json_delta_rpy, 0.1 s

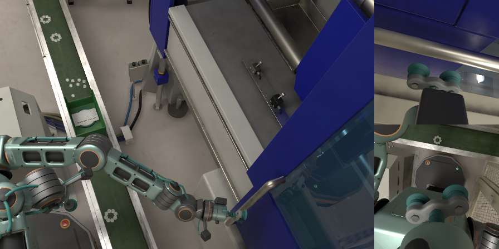R 278 -34 786, 10 14 -99, 42 -90 -8, 40. L 768 -231 600, 86 -50 0, 0 0 100, 40. Camera 355 -349 1723, 29 38 -88, 91 -39 13

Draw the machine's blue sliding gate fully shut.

{"left": {"position": {"x": 6.6, "y": -2.5, "z": 0.0}, "rotation": {"roll": -0.2, "pitch": -0.1, "yaw": -0.1}}}
